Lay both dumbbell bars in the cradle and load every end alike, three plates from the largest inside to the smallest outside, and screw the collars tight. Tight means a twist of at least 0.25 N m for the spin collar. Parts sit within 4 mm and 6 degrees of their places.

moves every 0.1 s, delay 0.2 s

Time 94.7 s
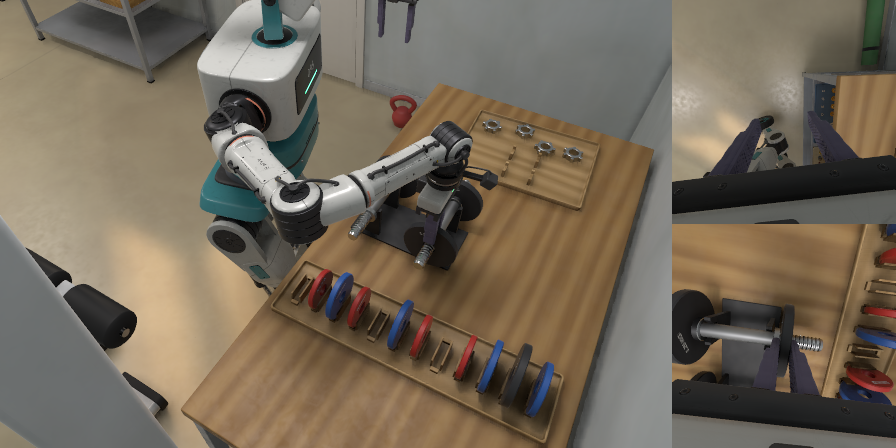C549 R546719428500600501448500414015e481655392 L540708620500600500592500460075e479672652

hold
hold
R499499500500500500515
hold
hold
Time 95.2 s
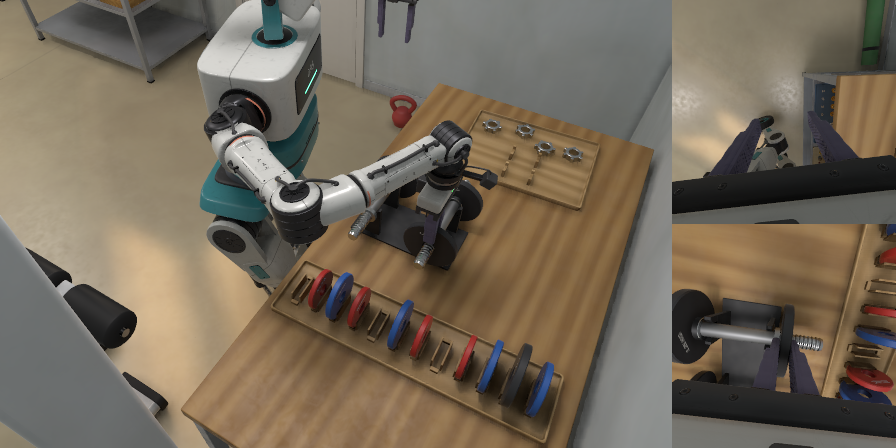C549 R546719428500600501448501414015e481656392 L540708620500600500592500460075e479672652

hold
R499501500
R500502500
hold
hold
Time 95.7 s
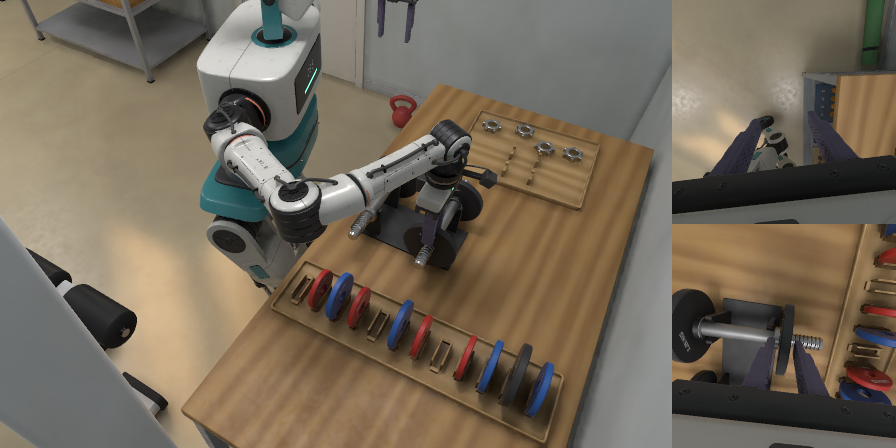C549 R546718428500600501448501414030e481655392 L540708620500600500592500460075e479672652

hold
hold
hold
hold
hold
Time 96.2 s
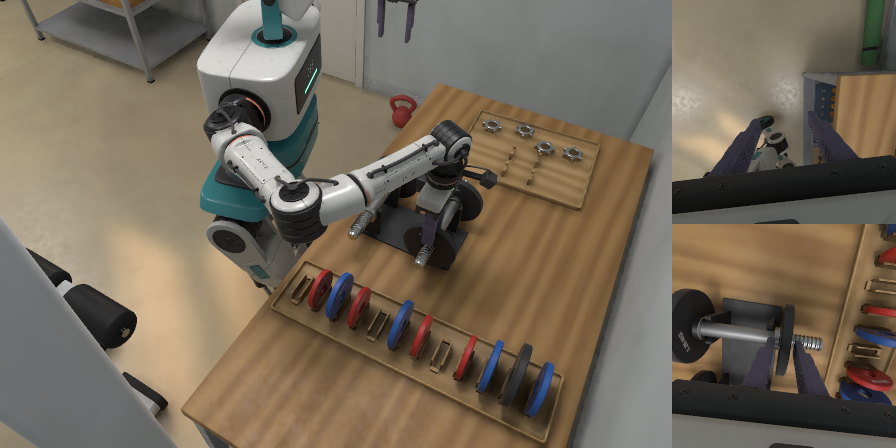C549 R546719428500600500448500414030e481655392 L540708620500600500592500460075e479672652

hold
R500501500
hold
hold
hold
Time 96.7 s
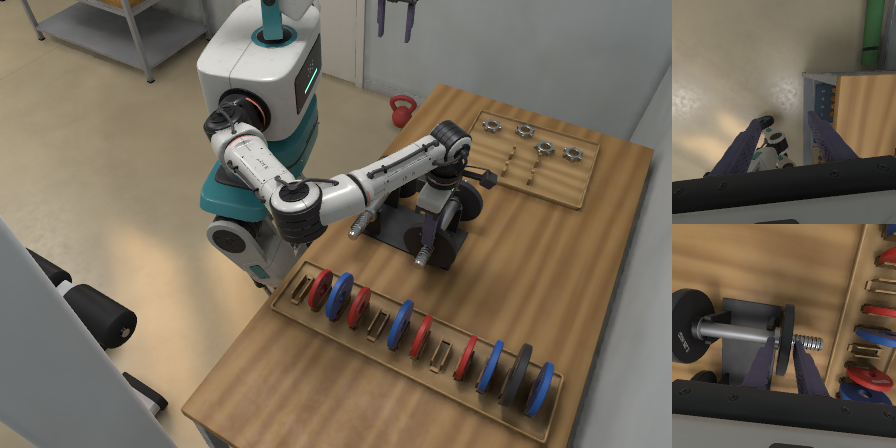C549 R546719428500600501448500414030e481656392 L540708620500600500592500460075e479672652

R501492499
R501483499
R500474500
R500470498499500500540
R503471492498500499540
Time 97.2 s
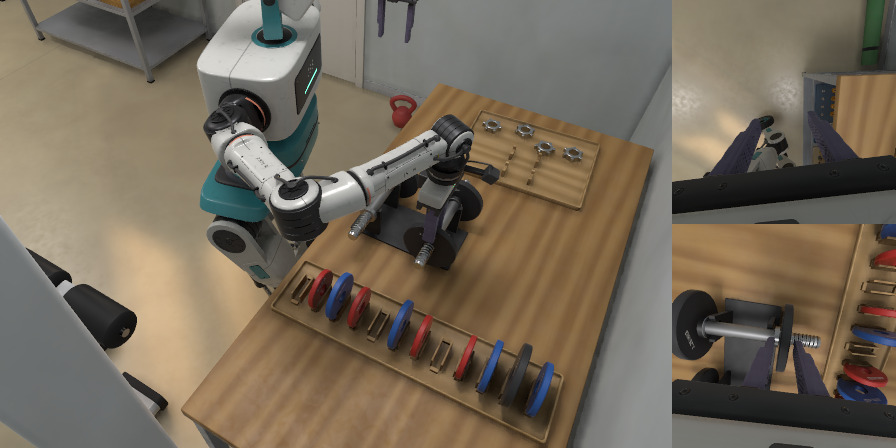C549 R546712428500600501448501414030e481653393 L540708620500600500592500460075e479672652

R506474484498500496540e494488500
R509485469496500493540
R512495456494500490540
R514500451494499489540
R514500451494499488540
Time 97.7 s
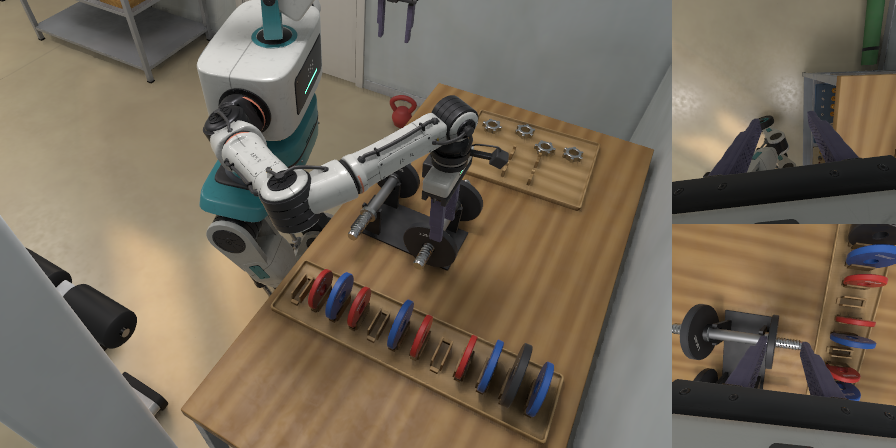C549 R550701415510599494448500414070e476650391 L540708620500600500592500460075e479672652

R514500450493500488540
R514500450493500488540e480505491
R515501450493500488526
R515501450493500488500
R514502450493499489500
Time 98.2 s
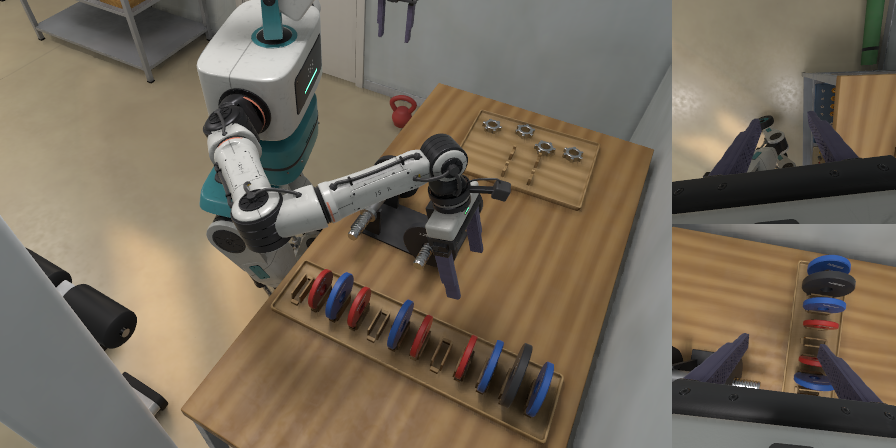C549 R558702387532593483449501414110e465654385 L540708620500600500592500460075e479672652

R514502452493499489500
R514505459494500489500
R513510468495500491500
R513516479
R512521487
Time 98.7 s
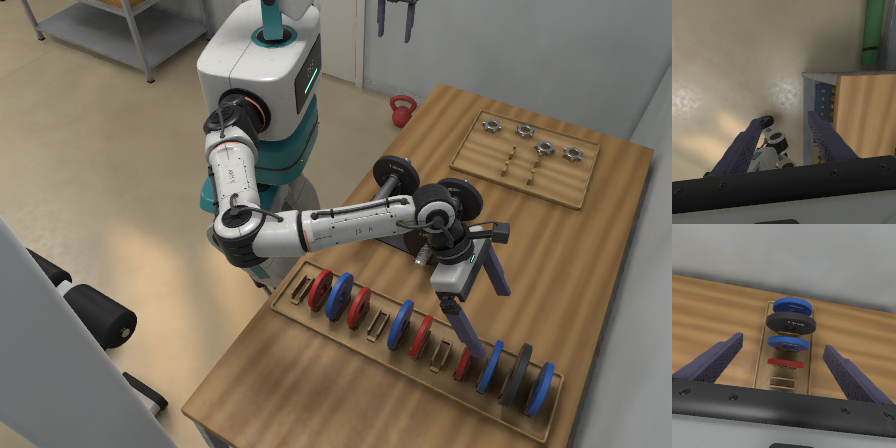C549 R565705363549583473451501413128e458660383 L540708620500600500592500460075e479672652

R512524492499500499500e509503502
R512525493
R512523494
R510523494
R509519494
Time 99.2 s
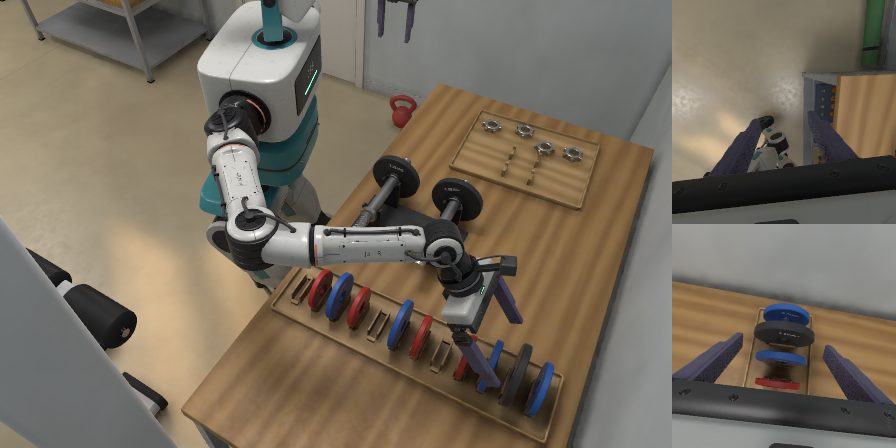C549 R572717357550582472451501413128e464663384 L540708620500600500592500460075e480673652

R507514495
R504508498
hold
hold
hold
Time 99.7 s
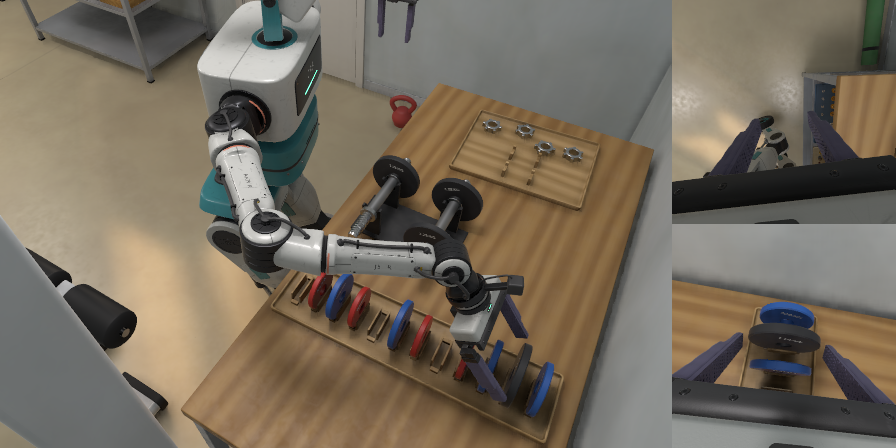C549 R575724355550582472451501413128e467665385 L540708620500600500592500460075e480673652

R501502499
R502503498
R503504499
R503504499
R502504499
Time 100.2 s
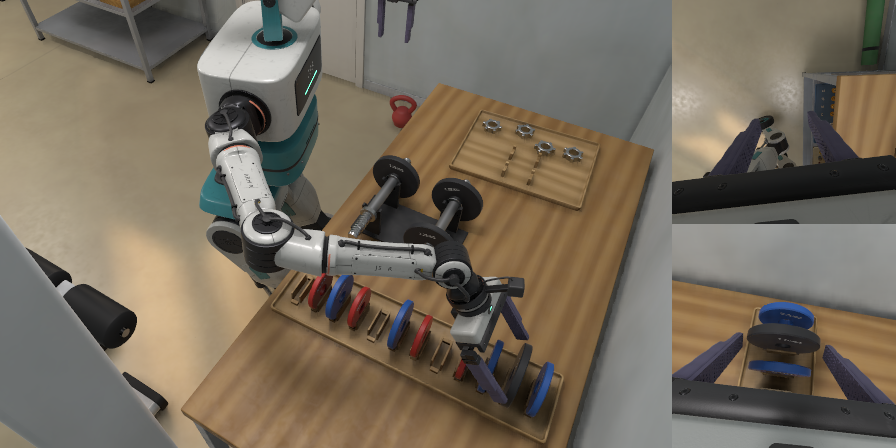C549 R576725355550582472451501413128e468666385 L540708620500600500592500460075e480673652

R502504499
R502504499
R502504499
R502504499
R503505499
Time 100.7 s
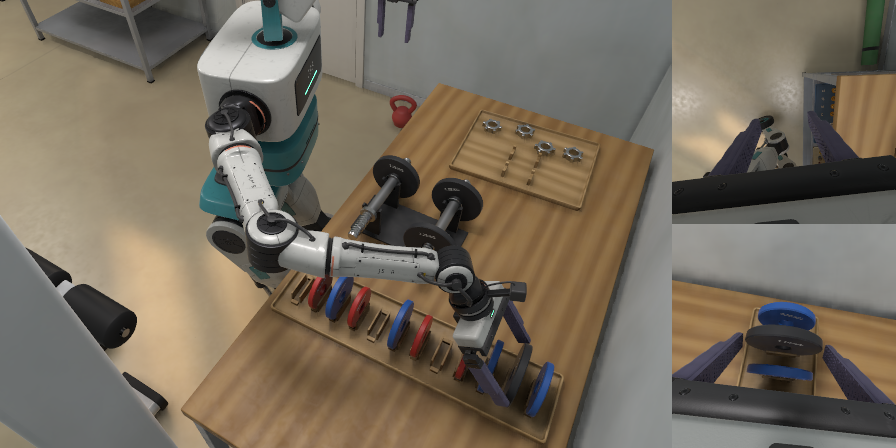C549 R577727354550582472451501413128e469666385 L540708620500600500592500460075e480673652

R503504499
R502504498
R502504498
R502504499
R503504499
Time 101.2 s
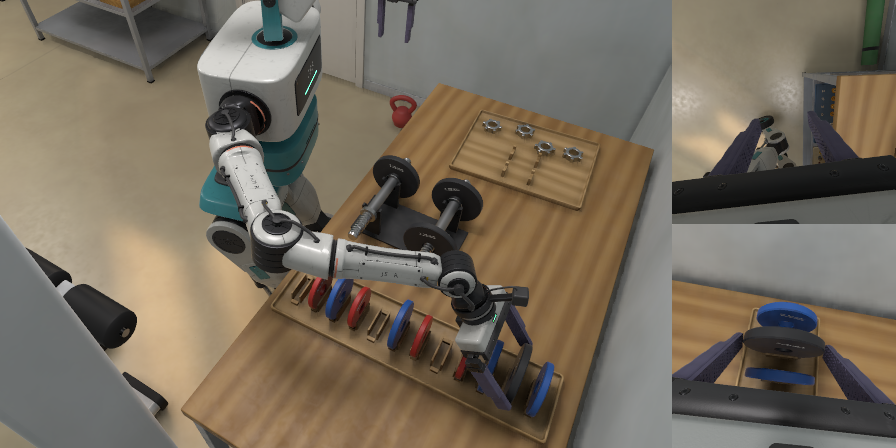C549 R578730353550582472451501413128e471667386 L540708620500600500592500460075e480673652

R503504499
R503504499
R502504498
R502504498
R502504499
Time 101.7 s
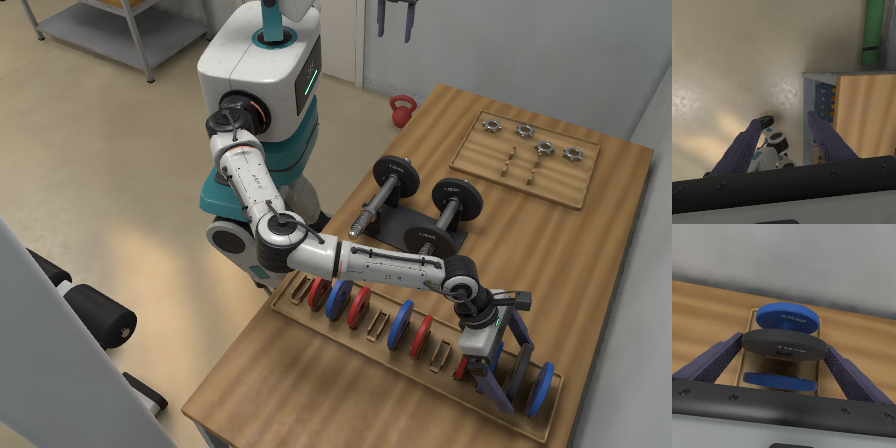C549 R580732353550582472451501413128e473669387 L540708620500600500592500460075e480673652

hold
hold
hold
R500500500500500500460
R500500500500500500460
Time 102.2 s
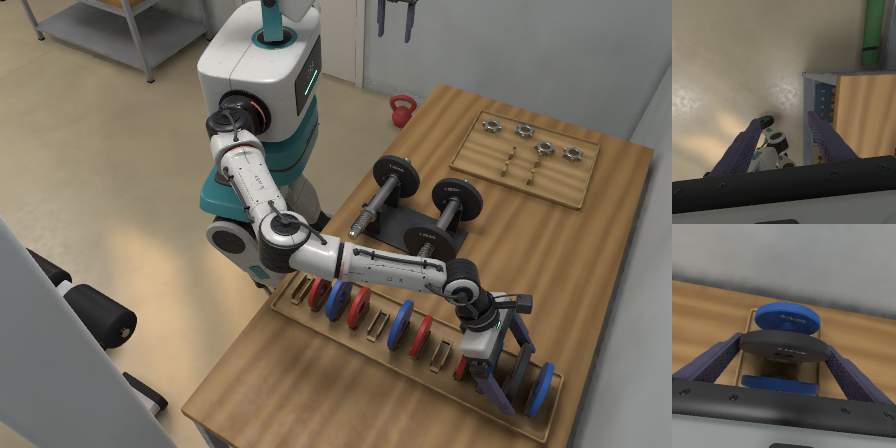C549 R580733353550582472451501413128e474669387 L540708620500600500592500460075e480673652

R500500500500500500460
hold
hold
R500500500500500500490
R500500500500500500490
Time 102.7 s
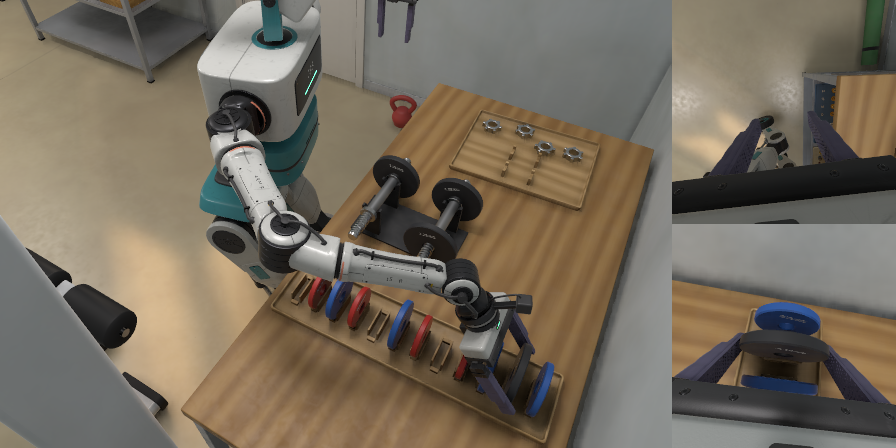C549 R580733353550582472451501413122e473669387 L540708620500600500592500460075e480673652

R500500500500500500490
hold
hold
R500492500
R500484499
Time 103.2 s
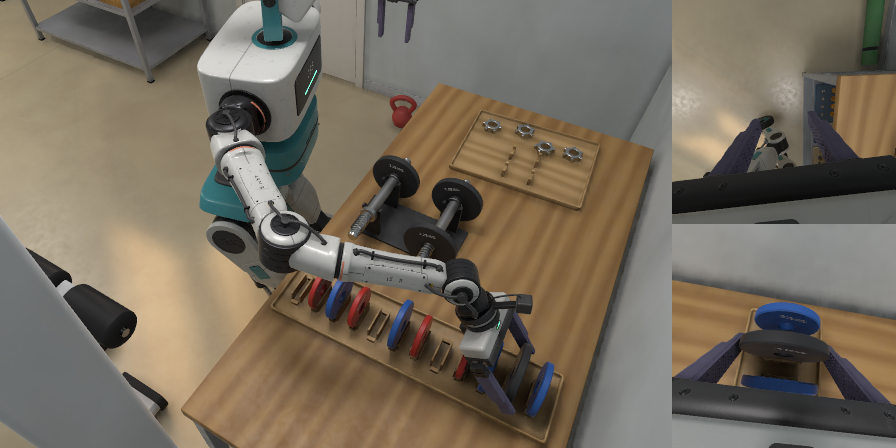C549 R580733353550582472451501413122e473669387 L540708620500600500592500460075e480673652

R501471499e501487500
R502459501
R501455503
R500459503
R500460501
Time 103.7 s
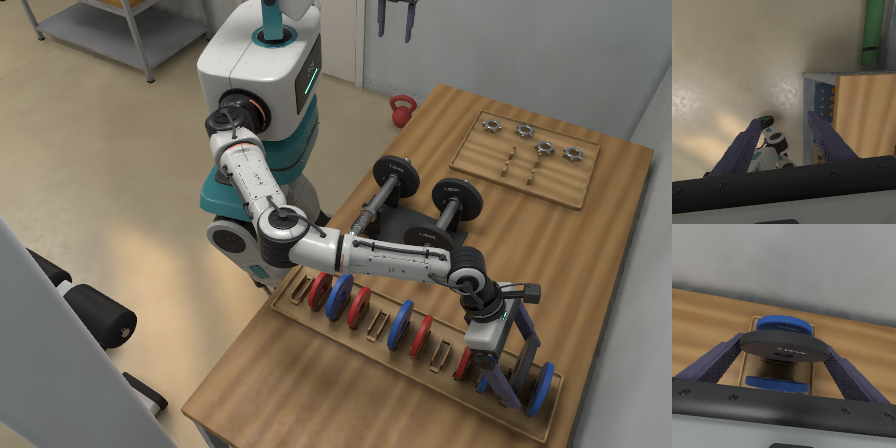C549 R580720352550582472451500413122e474664387 L540708620500600500592500460075e479672652

R499461501
R495465505500498499500
R489471511500495499500
R481481519499490500500
R475489527499485499500e466500488
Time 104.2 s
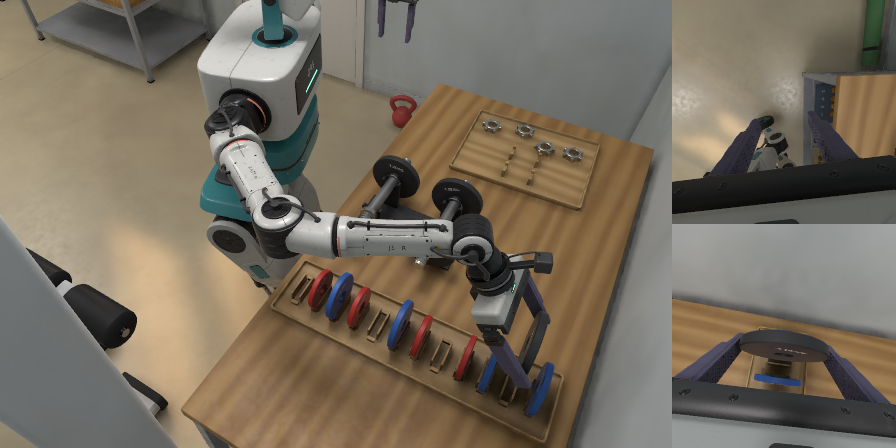C549 R578703355551582475454501411122e471659387 L540708620500600500592500460075e479672652

R471495531500483499500e462503488
R469497532501482500500e464506491
R469496532500482500500e466507493
R469496531500482500500e467508495
R469495532501482500500e469506497
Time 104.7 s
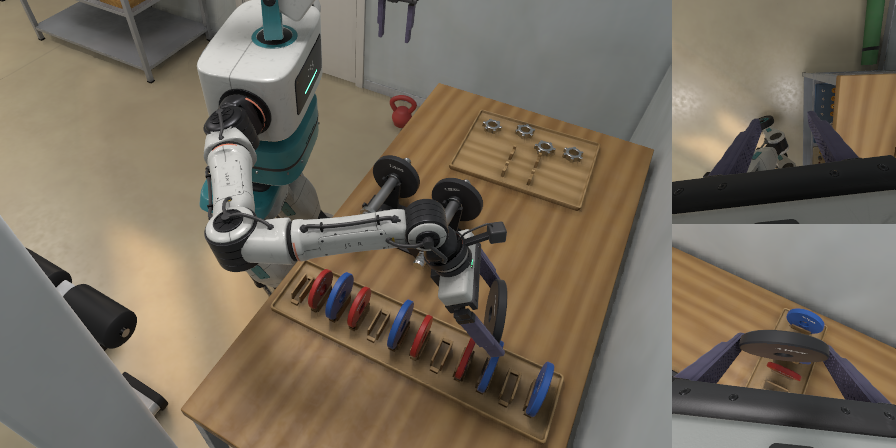C549 R563702370556582491484500401122e452661381 L540708619500600500592500460075e479672652

R467497532501482500500
R468495532500482499500
R467496531500482499500
R467496532500482500500
R466497532501482500500
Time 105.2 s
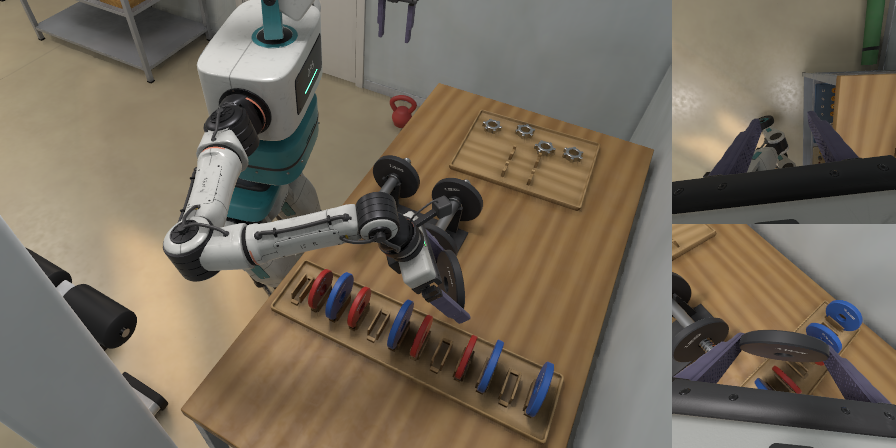C549 R546701387556582511518500402122e435665381 L540708620500600500592500460075e479672652

R466497533501482500500
R465497533500482500500
R465497532500482500500
R465498531501482500500e482508505
R465498531501482500500e483509505
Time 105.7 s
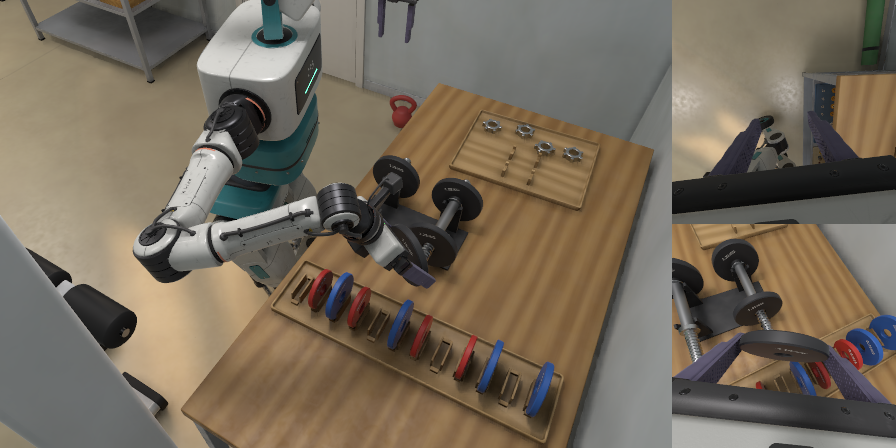C549 R528701405549582528551500414122e423668383 L540708620500600500592500460075e479672652

R464496532501482500500e485508506
R465495533501482500500e486506505
R466497532501482500500e488505505
R471502528501482501500e492504503
R477507522501484501500
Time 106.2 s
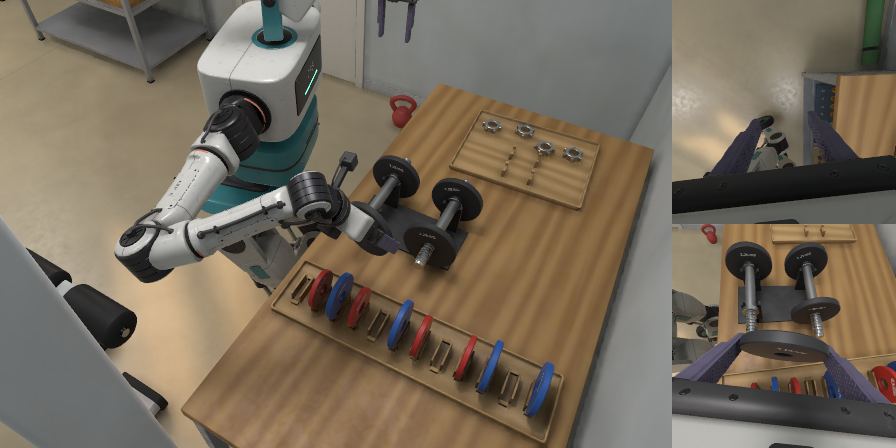C549 R509701422537582543577499436122e414673386 L540708620500600500592500460075e479672652

R484516517501491501500
R491524512
R496528507
R499528503501500500500
R501528502
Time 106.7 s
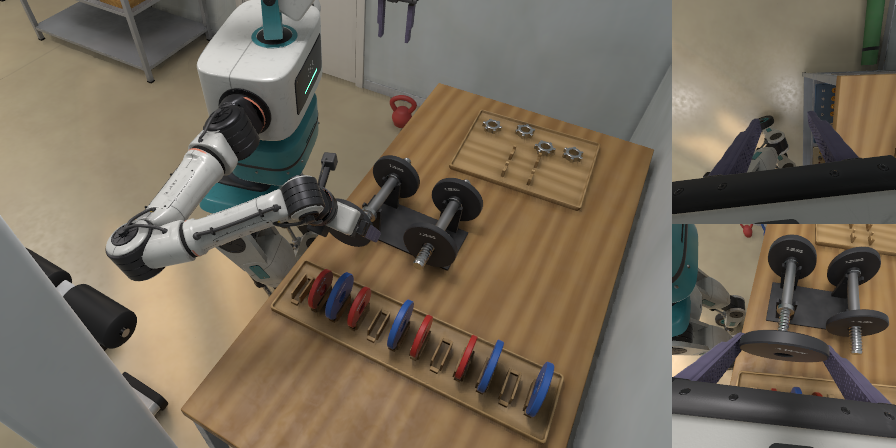C549 R502713431529582549585500448122e409674388 L540708620500600500592500460075e479672652

R501527502
R500522502
R499514502
R499505501
hold
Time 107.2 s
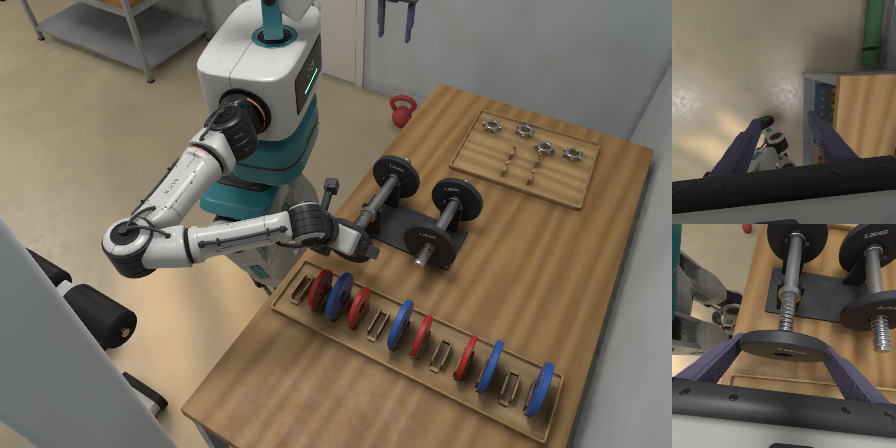C549 R503728432529582549585501448122e408673389 L540708620500600500592500460075e479672652

hold
hold
hold
hold
R500496501
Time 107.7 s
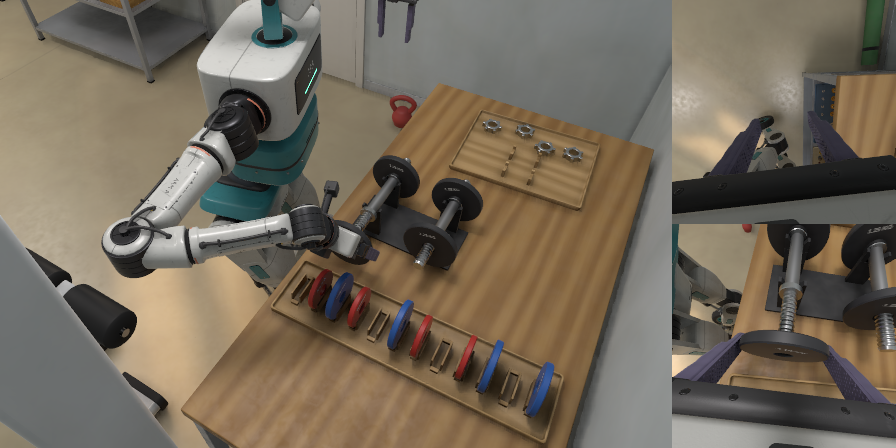C549 R503728432529582549585501448122e408673388 L540708620500600500592500460075e479672652

hold
hold
hold
R499497501
R500497502
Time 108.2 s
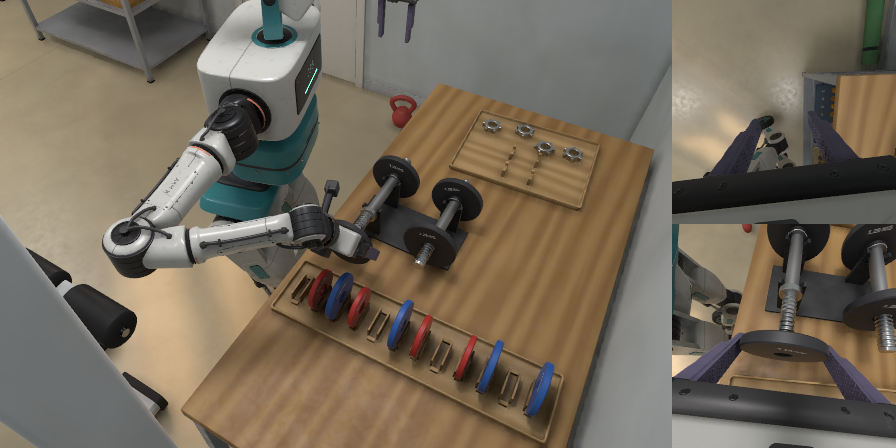C549 R503728432529582549586501448122e408673388 L540708620500600500592500460075e479672652

R501497503
R502497504
R502497505
R502497505
R503497505
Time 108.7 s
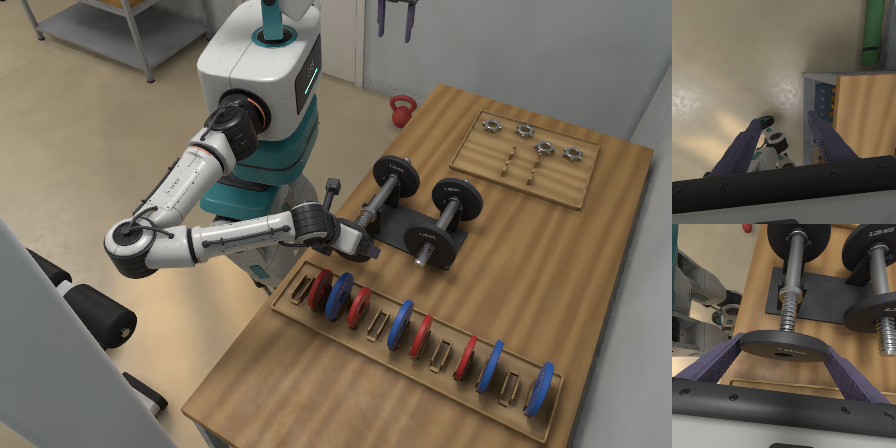C549 R504729434529582549585501448122e410673388 L540708620500600500592500460075e479672652

R502497505
R502496505
R502496504
R502496504
R502496504
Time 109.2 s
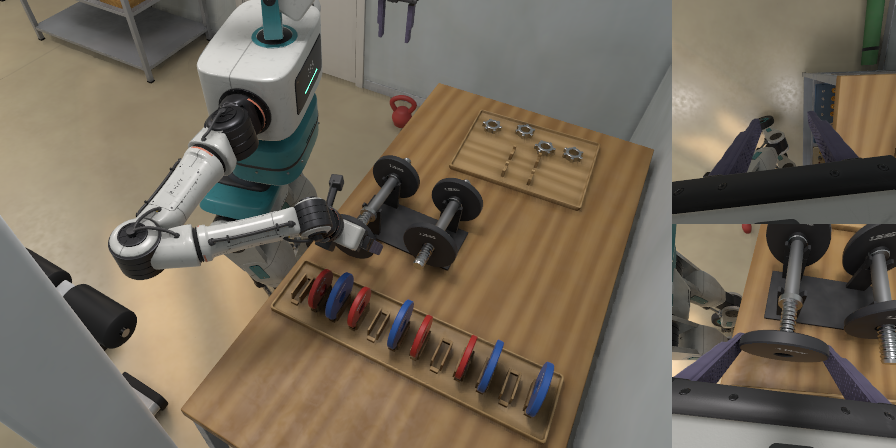C549 R505729437529582549585501448122e412672387 L540708620500600500592500460075e479672652

R502497505
R502497505
R502497505
R502496505
R502496504
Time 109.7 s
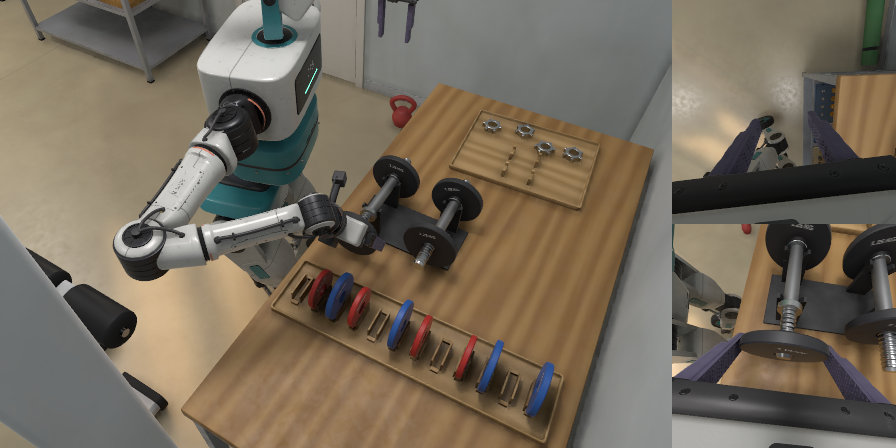C549 R507729440529582549585501448122e414672386 L540708620500600500592500460075e479672652

R502496504
R502497505
R502497505
R502496505
R502496505
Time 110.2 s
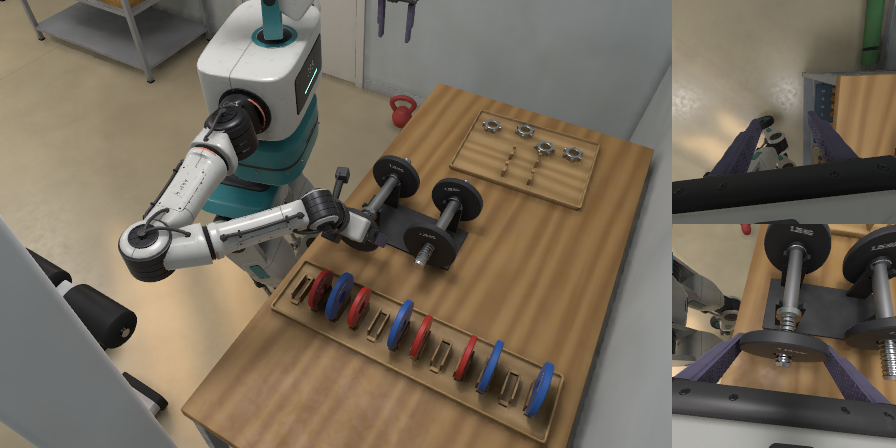C549 R508729442529582549585501448122e417671385 L540708620500600500592500460075e479672652

R502497505
R502497505
R502496504
R503496504
R503496505
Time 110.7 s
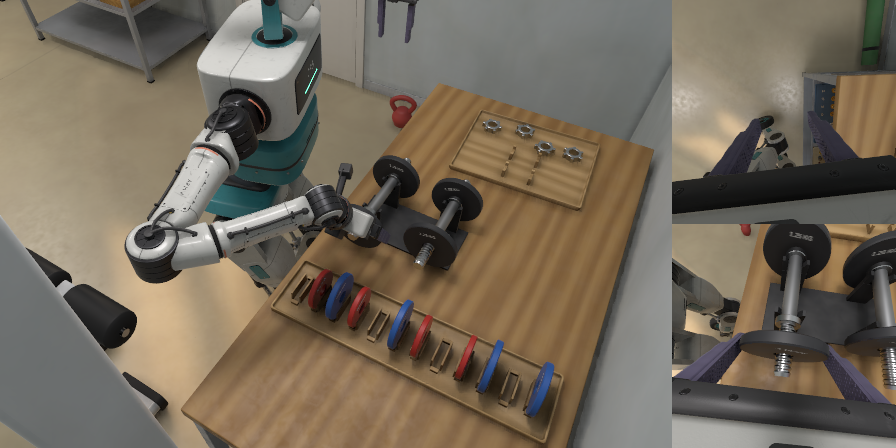C549 R510729445529582549586501448122e420670384 L540708620500600500592500460075e479672652

R503496504
R503496504
R503497504
R502497504
R502497504
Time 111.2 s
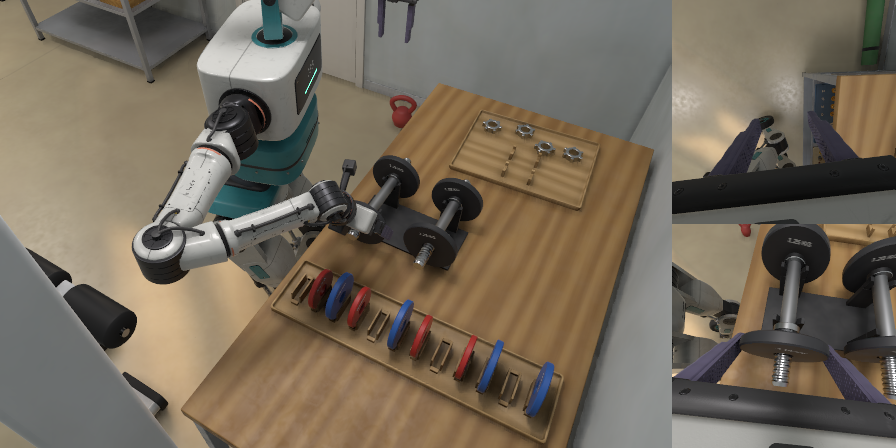C549 R512729447529582549585501448122e424670383 L540708620500600500592500460075e479672652

R502496505
R502496505
R502496504
R502497504
R501497503
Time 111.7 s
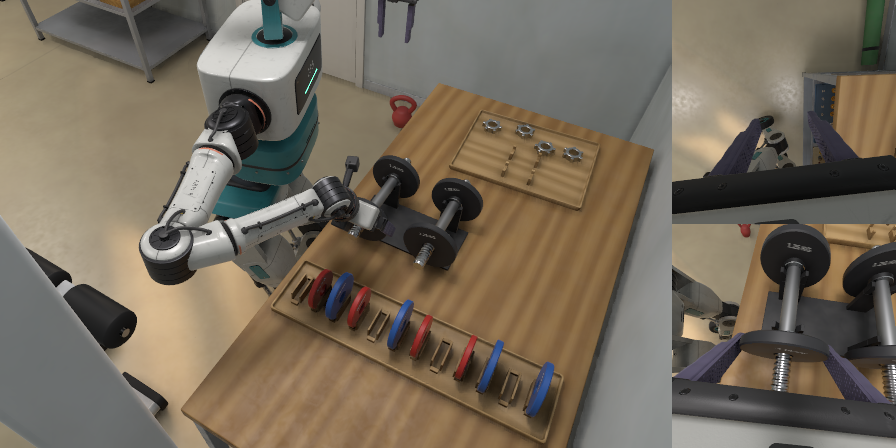C549 R513729450529582549586501448122e427669382 L540708620500600500592500460075e479672652

hold
hold
R500499501500500500514
hold
hold
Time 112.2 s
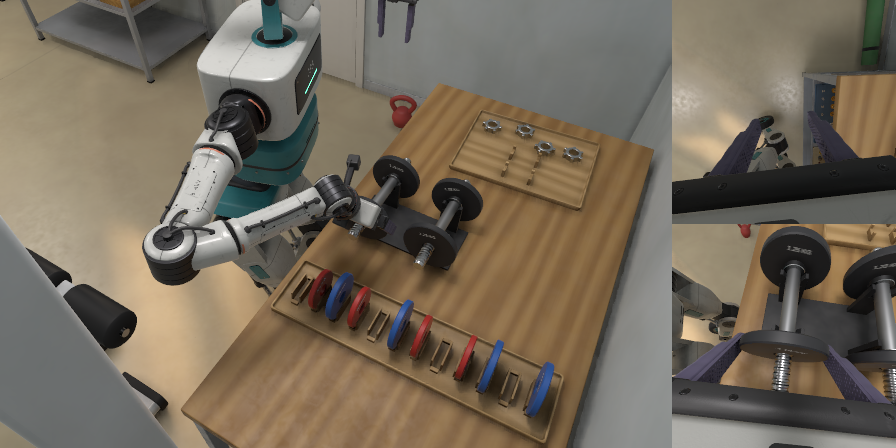C549 R514729451529582549585501448122e428669382 L540708620500600500592500460075e479672652

hold
hold
R499501499500500500500
hold
R499501500
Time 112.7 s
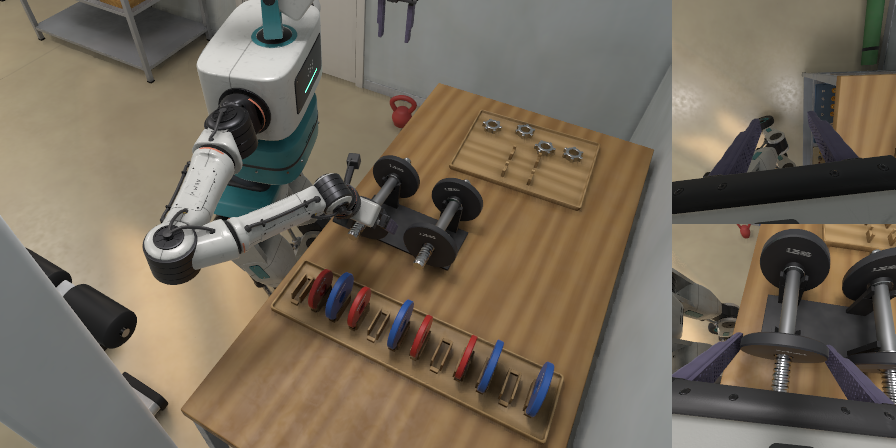C549 R514729451530582549585500448128e428669382 L540708620500600500592500460075e479672652

hold
hold
hold
hold
hold
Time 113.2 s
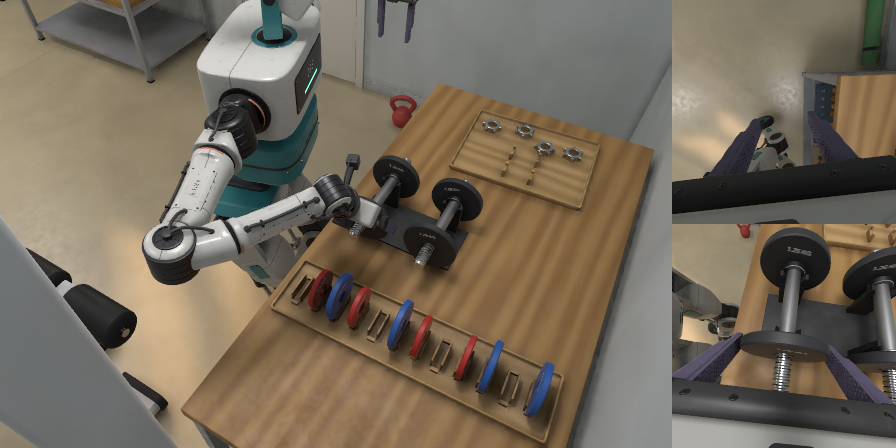C549 R514729451529582549585500448128e427669382 L540708620500600500592500460075e479672652

R500501499
hold
hold
hold
R498493497
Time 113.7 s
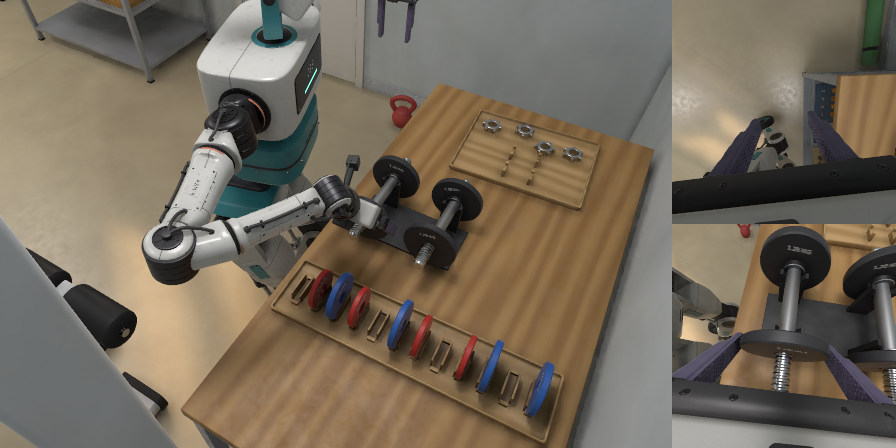C549 R514729451529582549585500448128e427669382 L540708620500600500592500460075e479672652

R496487493
R495485491
R496484491
R494481489
R493478487500500500490
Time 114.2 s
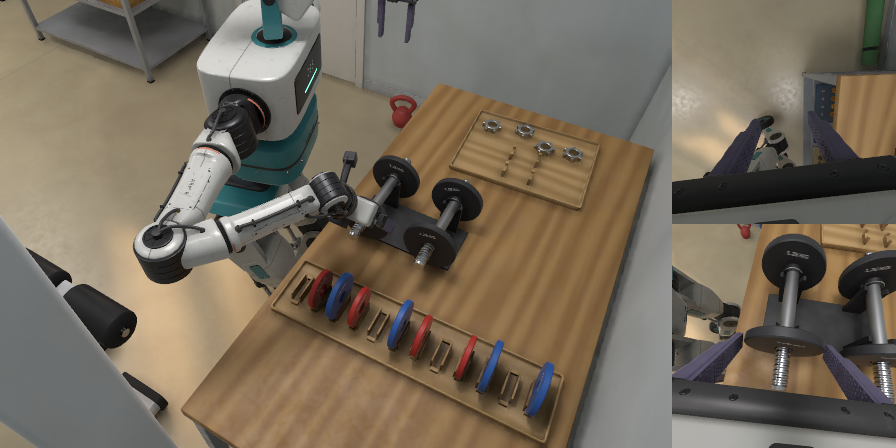C549 R512723447530582549585500448128e423670383 L540708620500600500592500460075e479672652

R491477483e488507505
R491477480500501501500
R493483482499507503500
R496492485499513506500
R497498487498515507500
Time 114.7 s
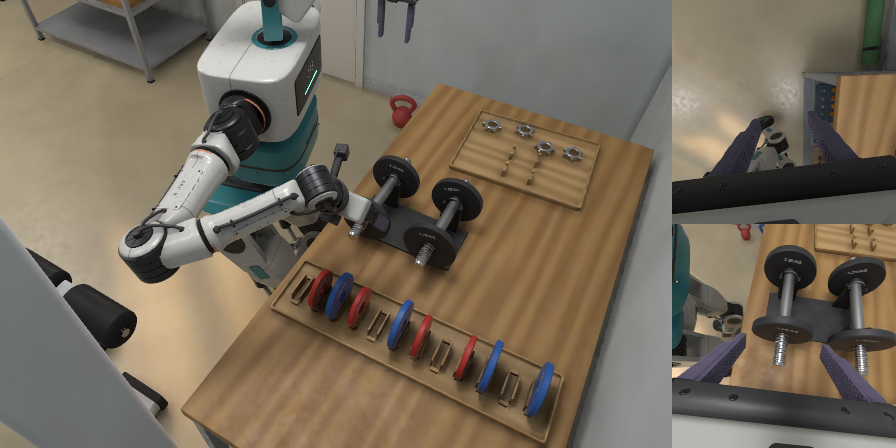C549 R507711438531583547583501444118e416672385 L540708620500600500592500460075e480673652

R498500486498516508500
R497500485498516508500
R498499484498516507500
R498499484498516507500
R498500484498516507500
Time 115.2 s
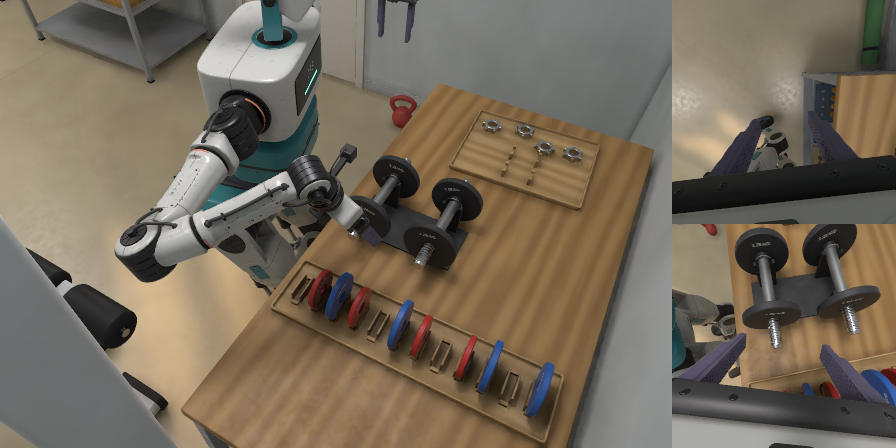C549 R505710430531588535561510421118e416672385 L540708620500600500592500460075e480673652

R497500485498516507500
R497500485498516507500
R497500484498516507500
R497500484498516507500
R496501485498516508500
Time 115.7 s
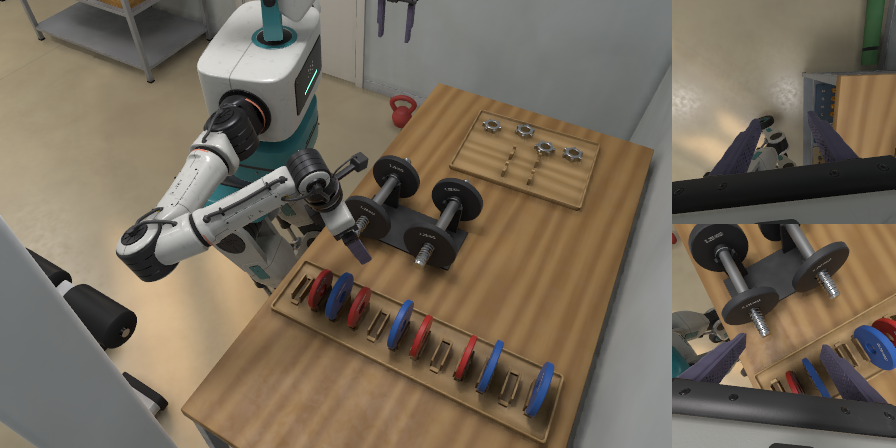C549 R504710421528593522532513406118e417671385 L540708620500600500592500460075e480673652

R496501484498516508500
R497500484498516507500
R496499485497516507500
R496500485497516507500
R496500485498516507500
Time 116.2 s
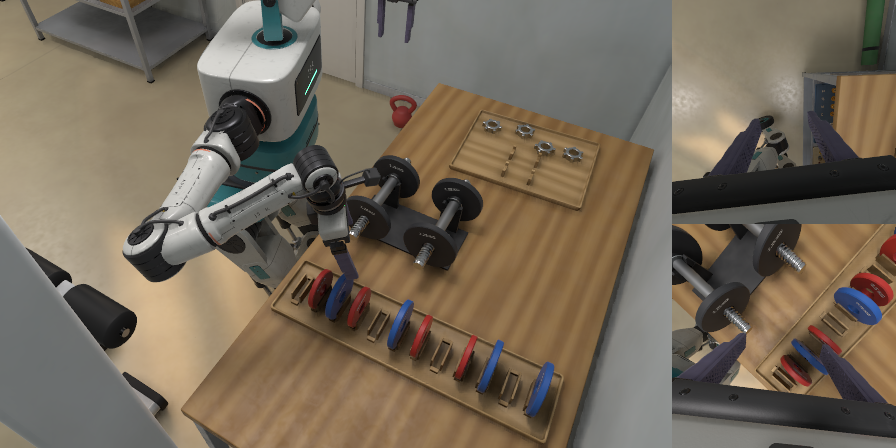C549 R501710412519597511499511401118e421669383 L540708620500600500592500460075e480673652

R496500485498516507500
R497500485498516507500
R497502487498516507500
R497503489498515507500
R496504490498514507500
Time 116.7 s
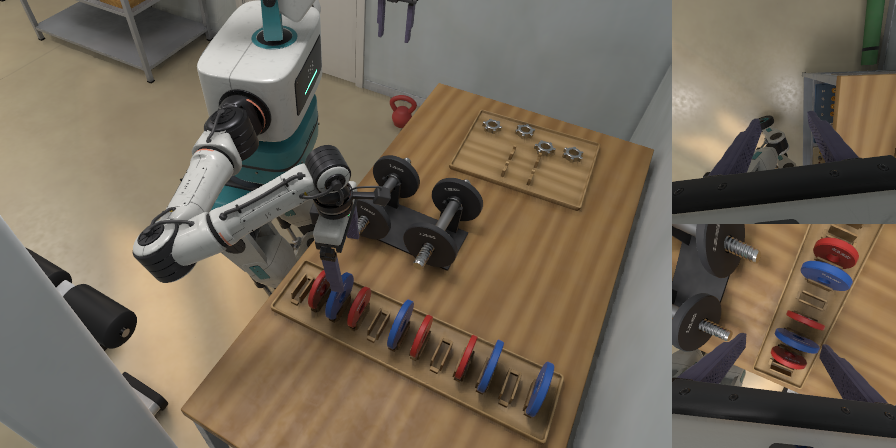C549 R499710404508600503467506406118e426668382 L540708620500600500592500460075e480673652

R497507491498513506500
R498516491499508504500
R499525492
R499530495
R499531499
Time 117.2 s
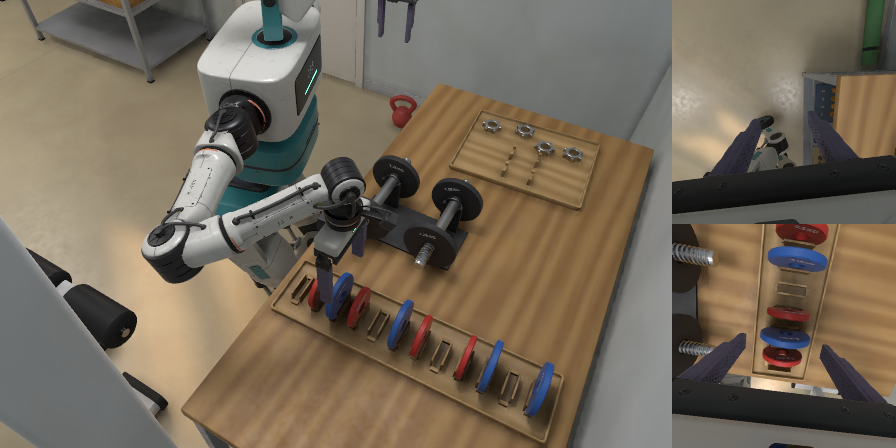C549 R497718399499600500450500413118e428668382 L540708620500600500592500460075e480673652

R499527500
R500522500
R500517500
R500513501
R500511501
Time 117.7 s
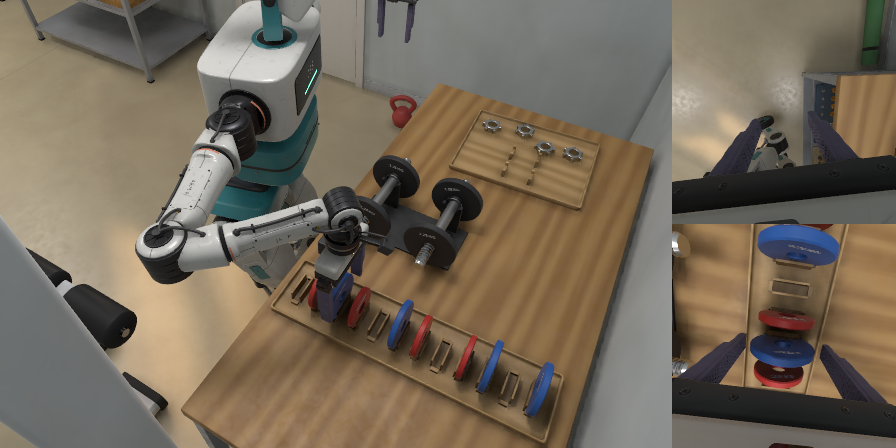C549 R497731399499600500450500413118e425669382 L540708620500600500592500460075e480673652

R500509500
R500505500
hold
hold
R500500500500500499460
